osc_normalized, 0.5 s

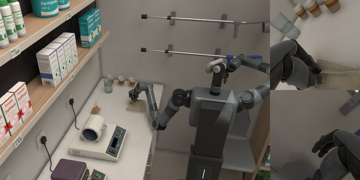R 519 -116 1183, 0 0 -100, 96 26 0, 60, tips 17 8 124, 27 85 124, 6 85 125, -13 40 67. L 401 605 962, 0 1 -100, -63 -78 -1, 0, tips 16 -36 125, 24 -51 125, 6 -52 125, -13 -41 61. Camera -1418 227 2238, 83 17 -54, 20 -98 0

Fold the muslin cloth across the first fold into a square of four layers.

[0.000, 0.000, 0.000, 0.000, 0.000, 0.000, -0.25, 0.000, 0.000, 0.000, 0.000, 0.000, 0.000, 0.000, 0.000, 0.000, 0.000, 0.000, 0.000, 0.044, 0.029, 0.002, -0.056, 0.078, -0.244, 1.00, 0.000, 0.000, 0.000, 0.000, 0.000, 0.000, 0.000, 0.000, 0.000, 0.000, 0.000, 0.000]
